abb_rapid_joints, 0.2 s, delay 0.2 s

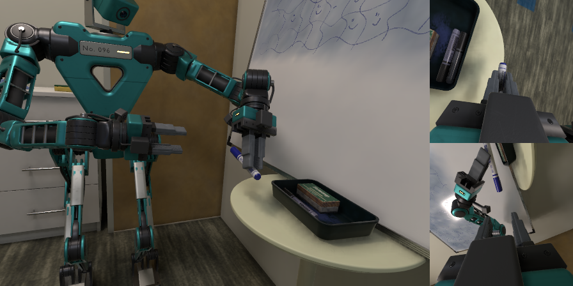R joints 36 7 -48 80 -75 48 -147, 450 157 751, -1 100 -9, -26 -9 -96, 40. L joints 50 52 -46 90 65 -70 31, 576 295 724, 46 -22 -86, 1 -97 25, 15. Torso joints 6. Camera 1036 2 891, -89 39 -23, 38 92 7
T_ROB_R: MoveAbsJ [36.0,7.4,-47.6,79.7,-75.2,47.8,-146.5], vmax, fine, tool0;
T_ROB_R: g_MoveTo 40.2;
T_ROB_L: MoveAbsJ [50.5,51.6,-45.7,90.0,65.4,-69.9,31.0], vmax, fine, tool0;
T_ROB_L: g_MoveTo 15.1;
Set_torso [6.2];

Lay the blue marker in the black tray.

T_ROB_R: MoveAbsJ [36.1,7.3,-47.7,79.6,-75.2,47.9,-146.6], vmax, fine, tool0;
T_ROB_L: MoveAbsJ [55.0,46.1,-46.4,69.0,63.5,-61.9,9.5], vmax, fine, tool0;
T_ROB_L: g_MoveTo 0.0;
